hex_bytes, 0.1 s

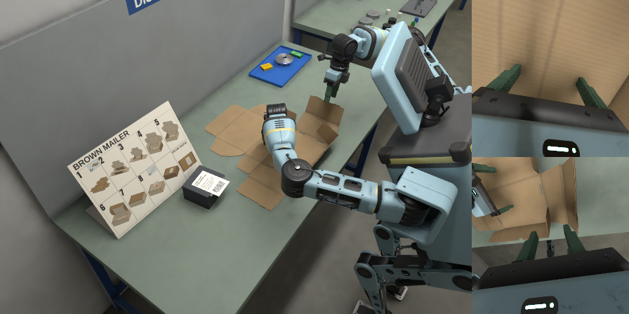R 356 901 1199, -10 98 -14, 60 17 78, 51. L 154 1086 1106, 10 99 14, 81 0 -59, 110. Base. Camera 1102, -1 72 70, 100 2 0

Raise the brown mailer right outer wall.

8008008008008008008A3800800800800800800000800800800
